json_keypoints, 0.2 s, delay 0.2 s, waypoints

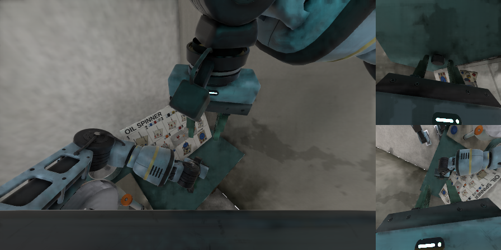R 304 -32 440, 0 1 -100, 15 99 1, 38. L 439 -63 21, 58 -31 -76, 46 89 0, 46. Base. Camera 145 0 635, 67 0 -74, 0 -100 0
{"right": {"points": [304.5, -32.9, 560.0, 299.8, -61.0, 439.9, 308.4, -3.3, 440.2]}, "left": {"points": [369.8, -26.4, 111.8, 454.7, -34.0, 21.0, 424.0, -92.4, 21.2]}, "base": [0.0, 0.0, 0.000]}

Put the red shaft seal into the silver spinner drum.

{"right": {"points": [304.4, -31.1, 560.0, 299.8, -60.2, 440.0, 308.3, -2.5, 439.9]}, "left": {"points": [369.8, -26.5, 123.8, 454.9, -33.5, 33.0, 423.8, -92.8, 33.2]}, "base": [-0.2, 0.2, 0.000]}
